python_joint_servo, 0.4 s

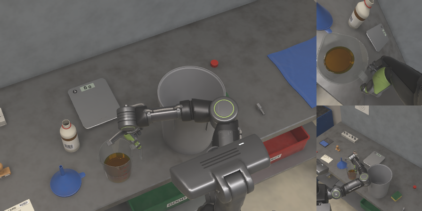R joints 139 74 37 104 -100 -89 63, 428 -350 148, -44 6 -90, 64 -67 -37, 44, tips 16 20 114, 25 80 114, 6 80 115, -11 80 111, -28 81 98. Torso joints 835. Camera 42 505 1637, 20 -56 -81, -94 -33 0
arm.servo_j([2.431, 1.300, 0.638, 1.815, -1.740, -1.548, 1.098])
arm.gripper.move(0.044)
arm.move_thumb(0.016, 0.020, 0.114)
arm.move_index(0.025, 0.080, 0.114)
arm.move_middle(0.006, 0.080, 0.115)
arm.move_ring(-0.011, 0.080, 0.111)
arm.move_little(-0.028, 0.081, 0.098)
torso.move(0.835)

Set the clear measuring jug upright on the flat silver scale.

arm.servo_j([2.491, 1.285, 0.729, 1.737, -1.610, -1.455, 1.005])
arm.gripper.move(0.045)
arm.move_thumb(0.016, 0.019, 0.114)
arm.move_little(-0.028, 0.080, 0.098)
